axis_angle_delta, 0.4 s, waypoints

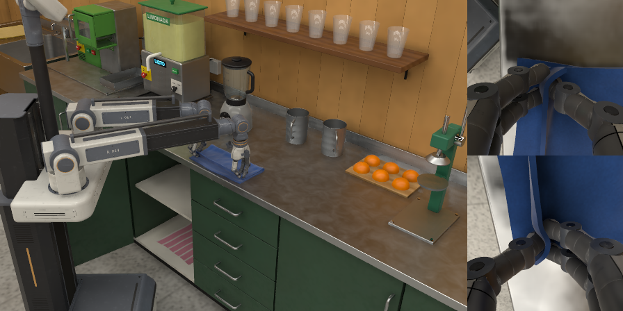R 709 71 929, 3 3 -100, 71 70 4, 0, tips 0 -7 146, 12 4 148, -12 4 147. L 511 263 929, -17 17 -97, 71 70 0, 0, tips 0 6 146, 12 -4 147, -12 -5 147. Camera 628 -1809 2073, 2 87 -49, 100 -2 1

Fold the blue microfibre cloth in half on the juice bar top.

right position: 0.0 -0.1 0.2; gripper: 6.7; thumb: 0.0 -3.7 0.0; index: 0.0 3.8 -0.1; middle: 0.0 3.8 0.0
left position: 0.0 0.1 0.1; gripper: 6.9; thumb: 0.0 4.0 0.0; index: 0.0 -4.0 0.0; middle: 0.0 -3.7 0.0
